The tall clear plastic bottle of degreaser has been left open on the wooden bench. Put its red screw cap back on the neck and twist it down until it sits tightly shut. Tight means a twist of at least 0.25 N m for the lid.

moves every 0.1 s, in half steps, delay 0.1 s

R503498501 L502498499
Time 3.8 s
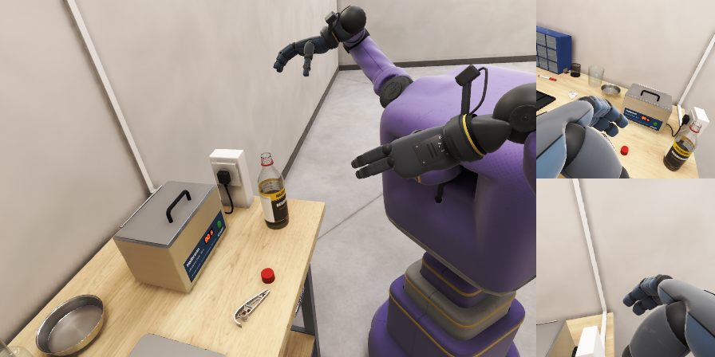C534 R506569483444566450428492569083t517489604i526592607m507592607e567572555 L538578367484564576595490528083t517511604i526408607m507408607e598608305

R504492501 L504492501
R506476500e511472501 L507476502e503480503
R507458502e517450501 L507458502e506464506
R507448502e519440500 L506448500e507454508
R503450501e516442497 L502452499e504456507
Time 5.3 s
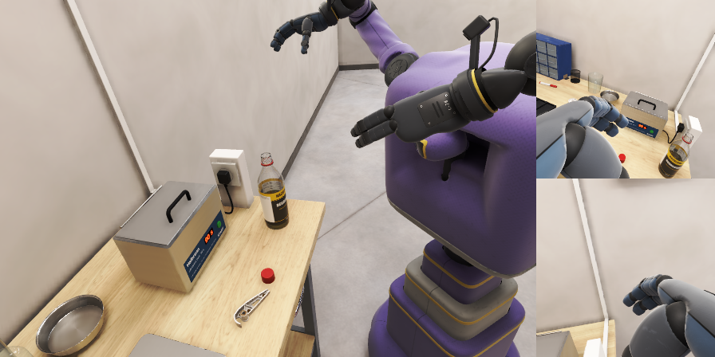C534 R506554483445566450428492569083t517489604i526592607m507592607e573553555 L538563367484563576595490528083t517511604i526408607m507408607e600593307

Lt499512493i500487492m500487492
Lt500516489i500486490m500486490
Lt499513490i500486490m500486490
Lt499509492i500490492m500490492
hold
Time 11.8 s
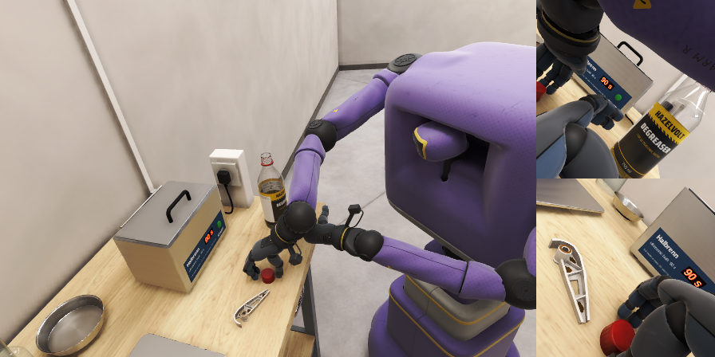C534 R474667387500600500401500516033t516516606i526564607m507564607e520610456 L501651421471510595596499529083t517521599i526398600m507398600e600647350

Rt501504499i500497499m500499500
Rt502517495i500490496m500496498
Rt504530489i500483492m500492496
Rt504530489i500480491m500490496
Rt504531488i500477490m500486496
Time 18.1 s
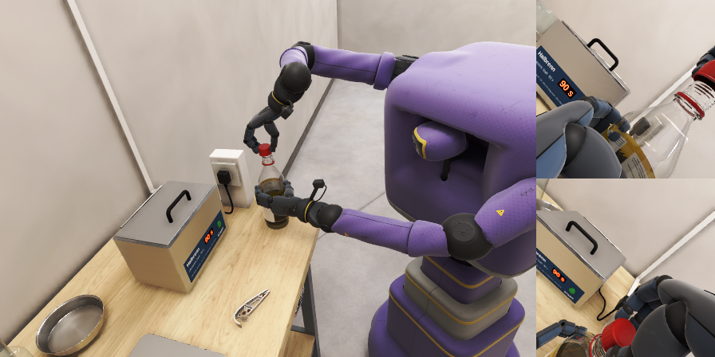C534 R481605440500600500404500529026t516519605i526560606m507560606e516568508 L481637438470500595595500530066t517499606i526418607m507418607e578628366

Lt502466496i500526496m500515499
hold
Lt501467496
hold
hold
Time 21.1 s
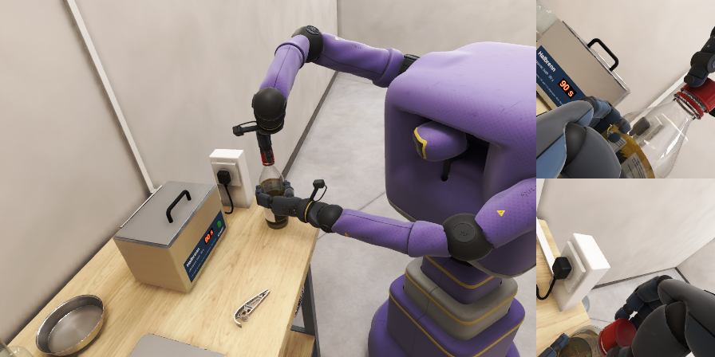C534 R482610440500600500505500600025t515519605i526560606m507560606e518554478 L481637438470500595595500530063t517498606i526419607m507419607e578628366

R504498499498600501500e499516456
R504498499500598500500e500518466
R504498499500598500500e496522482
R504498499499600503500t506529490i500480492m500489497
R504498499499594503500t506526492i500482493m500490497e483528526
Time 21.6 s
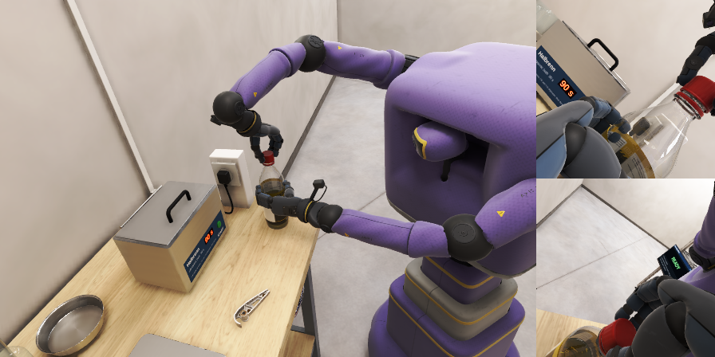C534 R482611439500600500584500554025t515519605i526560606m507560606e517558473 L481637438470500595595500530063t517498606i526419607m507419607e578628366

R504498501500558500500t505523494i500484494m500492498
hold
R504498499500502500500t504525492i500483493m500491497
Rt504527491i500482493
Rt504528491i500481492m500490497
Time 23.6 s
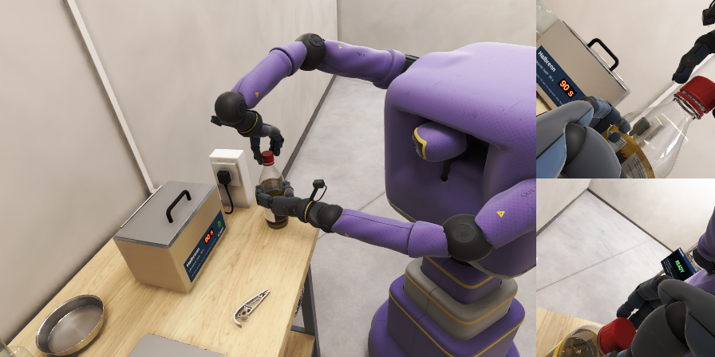C534 R482611439500600500555500584037t516514606i526566607m507566607e519552472 L481637438470500595595500530063t517498606i526419607m507419607e578628366

R504498499502400499500e514468523
R502498499502402499500
R503496501500402500500
R503496501500402500500
R504498499502402499500e501496569
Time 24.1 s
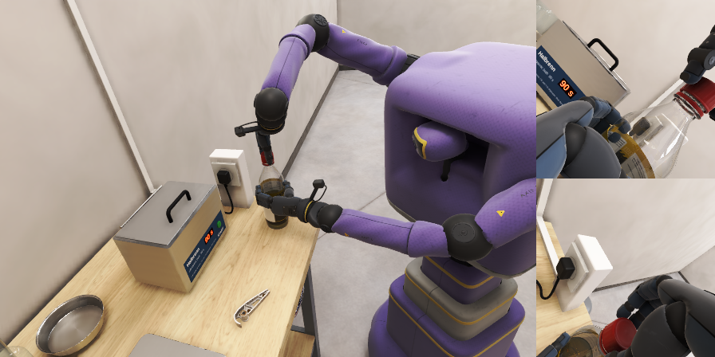C534 R482611440500600500464500593037t516514606i526566607m507566607e523544484 L481637438470500595595500530063t517498606i526419607m507419607e578628366

R504498499502402499500t500501500i500499500e494514582
R502498499500402500500t501507499i500495499m500497499e492532593
R503498501500408500500t500501500i500499500m500499500e495540590
R503498501500444500500t501509499i500494499m500497500
R504496499500480500500t500499500i500500501m500500501
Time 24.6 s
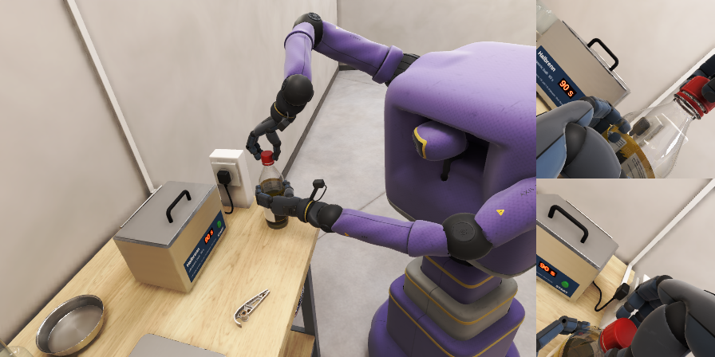C534 R482611440500600500405500532032t517517605i526564606m507564606e522550506 L481637438470500595595500530063t517498606i526419607m507419607e578628366

hold
Rt500504499i500497499m500498499
Rt501518496i500487496m500493498
Rt502529491i500480493m500489497
Rt503531488i500478491m500488496
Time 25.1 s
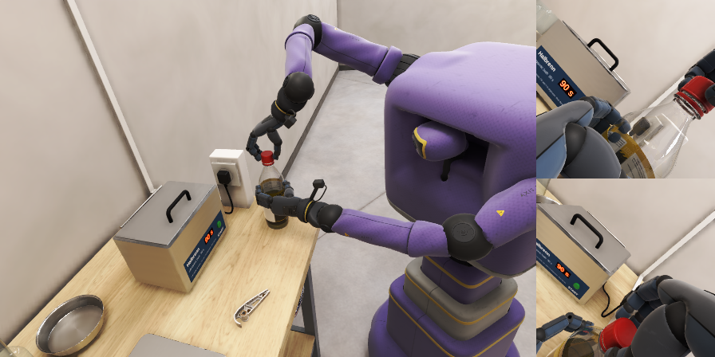C534 R482611440500600500404500528027t517520605i526562606m507562606e522550506 L481637438470500595595500530063t517498606i526419607m507419607e578628366

R502496499500508500500t503531488i500478491m500488496
R502496499500542500500
R503496497500578500500m500488496
R505496496501596502500t504531488
R504496499501600502500e490502417
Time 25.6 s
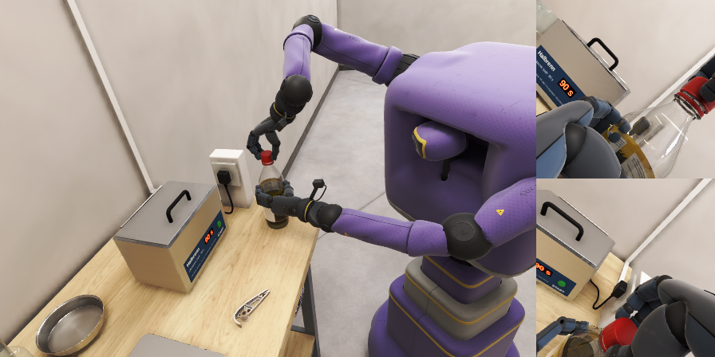C534 R482611440500600500417500556026t517521605i526562606m507562606e521550498 L481637438470500595595500530063t517498606i526419607m507419607e578628366

R504496501500602500500
R504496499500600500500
R504496499501600502500
R504494499501598502500
R504494499500598500500e498522454
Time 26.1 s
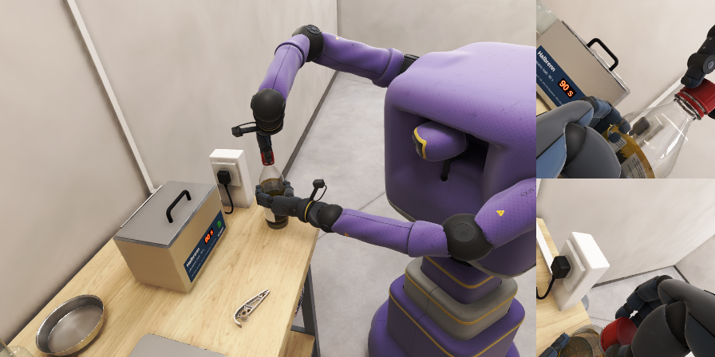C534 R482611439500600500507500600026t517521605i526562606m507562606e517555478 L481637438470500595595500530063t517498606i526419607m507419607e578628366

R504496501498598501500e501510456
R506494498501598502500e504510467
R504494499501600502500e498518480
R504496499500598500500
R504496501498594501500
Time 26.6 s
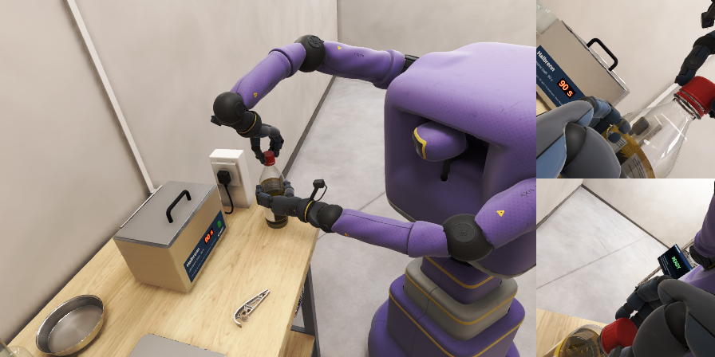C534 R482611439500600500584500555025t512521605i526562606m507562606e517558472 L481637438471500596596500529063t516498606i526419607m507419607e578628365

R504494501500560500500t512531488
hold
hold
Rt515531488
Rt512524493i500483494m500491498 Lt501476498i500519498m500510500
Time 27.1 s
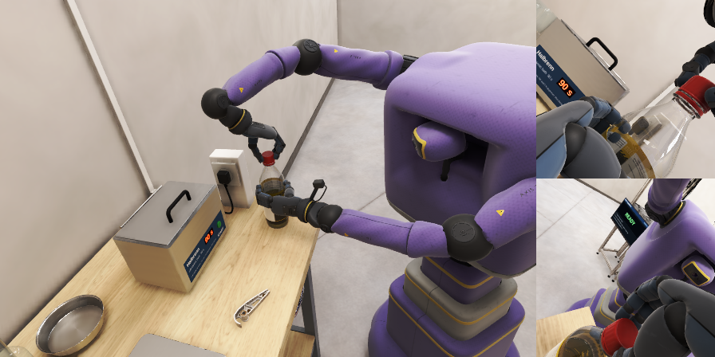C534 R482611439500600501597500523025t509521604i526562606m507562606e516559475 L481637438471500596596500529063t517498606i526419607m507419607e578628365

Rt504508498i500494498m500497499 Lt500492500i500506500m500503500
Rt499499500i500501500m500501500 Lt500501500i500499500m500499500
Rt500497500i500503500m500503500 Lt500502501i500497500m500497500
Rt500496500i500505500m500505500 Lt500503501i500495500m500495500
Rt504491500i500508500m500508500 Lt500511498i500488499m500488499
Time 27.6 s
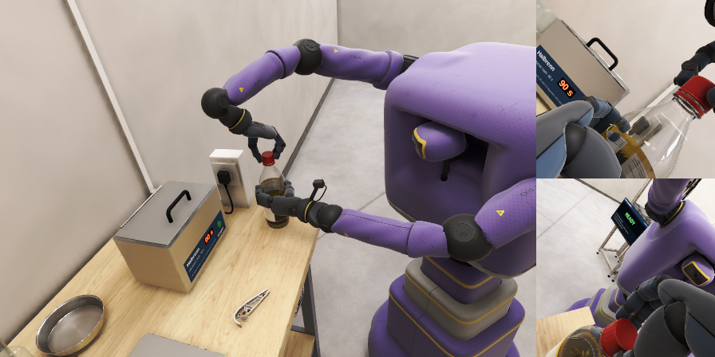C534 R482611439500600500597500523031t509518605i526564606m507564606e516559475 L481637438471500596596500529071t517503606i526416607m507416607e578628366

Rt506493501i500504500m500503500 Lt500512496i500487498m500487498
Rt506497501i500501500 Li500493499m500493499
Ri500499500 Lt500503499i500499500m500499500
R504498501t502501500i500499500
hold
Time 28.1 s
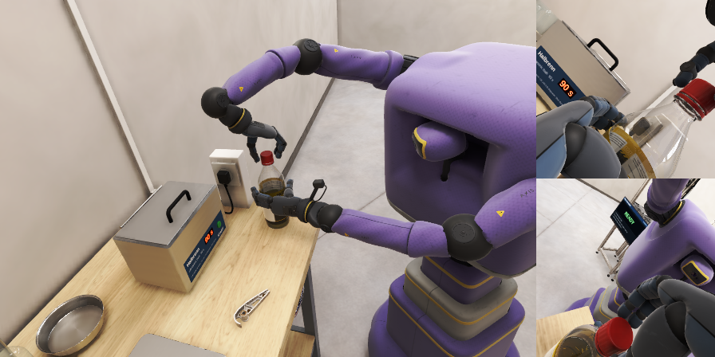C534 R482611439500600500597500522041t515512606i526569606m507569606e516559475 L481637438470500595595500530083t517514603i526405605m507405605e578628366

Rt501500500 Li500501500m500501500
R504494501499502503500t501494500i500506500m500506500 L505496496t500503498i500496497m500496497
R506474500497504505500t501492500i500508500m500508500 L510496480t499508495i500492495m500492495
R509452501495508510500 L518496459
R526446509488516516500e510458560 L527496433t500505497
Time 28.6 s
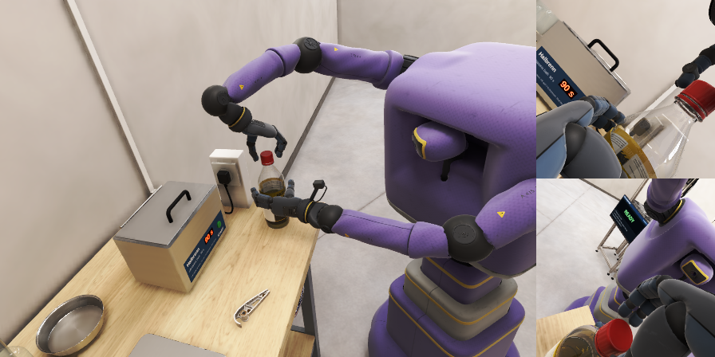C534 R482607439498600499598503520052t517507606i526574606m507574606e517555478 L482637435470500595595500530083t516518601i526400602m507400602e580630361

R543452518486520521500e515462600 L530496417i500499499m500499499
R554460525484522524500 L533496412
R558468524484524522500e527478605 L532496414
R560470523484524522500e530490600 L528496428
R557472522484522522500e533496590 L521498447
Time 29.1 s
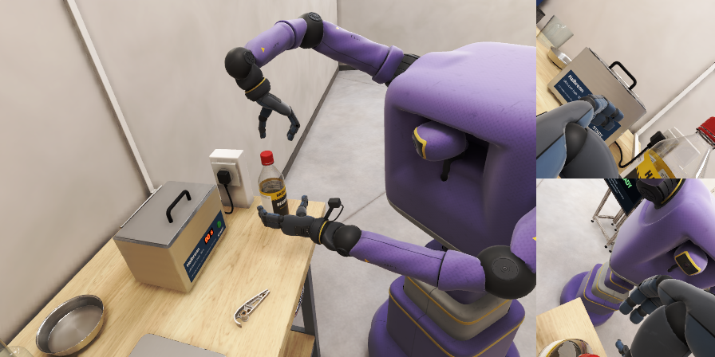C534 R492597444478597489598522501056t517505605i526576606m507576606e522547502 L488637415470500595595501530083t517521599i526398601m507398601e586631344

R548476518487518519500e530498568 L512498473
R536482514492512513500e519506546 L506496492
R521490506495506506500
hold
hold
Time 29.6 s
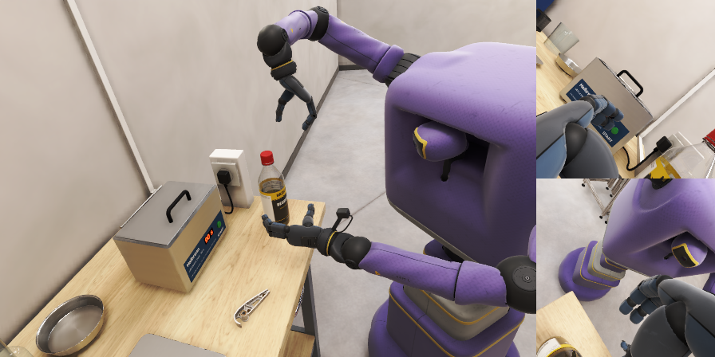C534 R502592448462591483592535484056t517505605i526576606m507576606e529548520 L490637408470500595595501530083t517521599i526398601m507398601e588629337

hold
hold
hold
hold
hold
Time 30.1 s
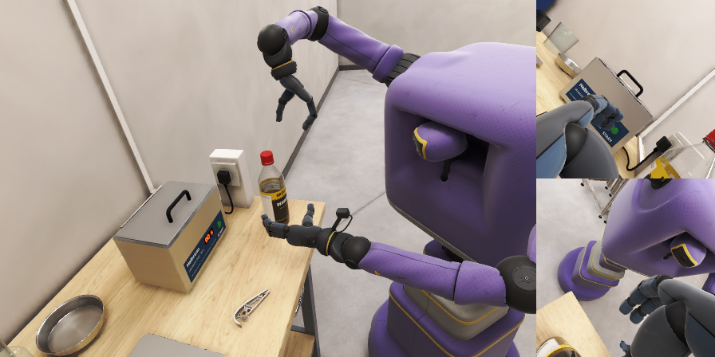C534 R502592448463591483592535484056t517505605i526576606m507576606e529548519 L490637408470500595595501530083t517521599i526398601m507398601e588629337

hold
hold
hold
hold
hold
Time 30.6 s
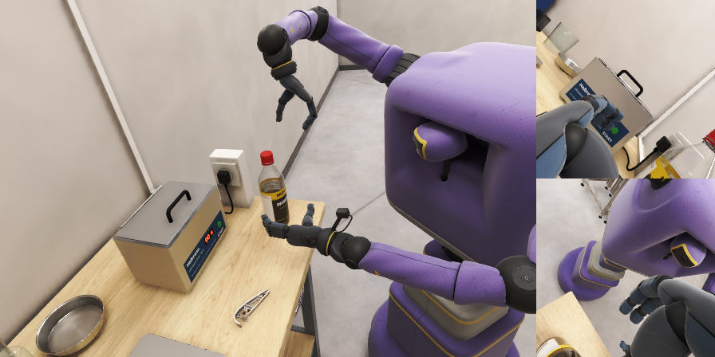C534 R502592448463591483592535484056t517505605i526576606m507576606e529548519 L490637408470500595595501530083t517521599i526398601m507398601e588629337

done
